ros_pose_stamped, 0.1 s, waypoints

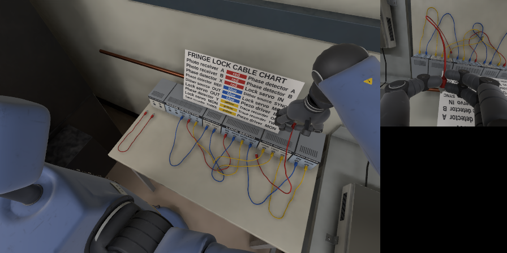R 628 -481 382, 20 2 -98, -10 100 0, 4, tips 0 -14 158, 15 11 160, -15 13 161. Base. Camera 135 -369 1001, 45 31 -84, 47 -88 -7
pose: {position: {x: 0.6278, y: -0.4808, z: 0.3823}, orientation: {x: -0.048, y: 0.994, z: 0.004, w: 0.101}}
gripper: {position: 0.0041}
thumb: {thumb_x: 0.0000, thumb_y: -0.0145, thumb_z: 0.1577}
index: {index_x: 0.0152, index_y: 0.0113, index_z: 0.1604}
middle: {middle_x: -0.0152, middle_y: 0.0130, middle_z: 0.1611}
base: {forward: 0.0000, left: 0.0000, turn_left: 0.000}

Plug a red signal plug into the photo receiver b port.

pose: {position: {x: 0.6454, y: -0.4712, z: 0.4723}, orientation: {x: -0.032, y: 0.992, z: 0.004, w: 0.125}}
gripper: {position: 0.0000}
thumb: {thumb_x: 0.0000, thumb_y: -0.0043, thumb_z: 0.1524}
index: {index_x: 0.0152, index_y: 0.0008, index_z: 0.1545}
middle: {middle_x: -0.0152, middle_y: 0.0019, middle_z: 0.1554}
